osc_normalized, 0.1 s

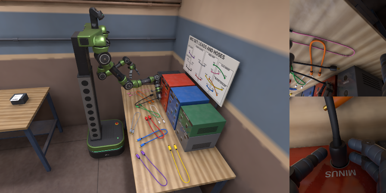R 655 -123 57, 18 0 -98, 0 100 0, 31, tips 0 -24 145, 12 24 146, -12 24 146. L 429 261 162, 22 -31 -93, 82 58 0, 126, tips 0 75 146, 12 -74 147, -12 -74 147. Base. Camera 164 -1505 1061, 19 81 -56, 98 -20 4

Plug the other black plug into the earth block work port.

[0.000, 0.000, 0.000, 0.000, 0.000, 0.000, 0.33, 0.000, 0.000, 0.000, 0.000, 0.000, 0.000, 0.000, 0.000, 0.000, 0.000, 0.000, 0.000, 0.000, 0.000, 0.000, -1.00, 0.000, 0.000, 0.000, 0.000, 0.000, 0.000, 0.000, 0.000, 0.000, 0.000, 0.000, 0.000]
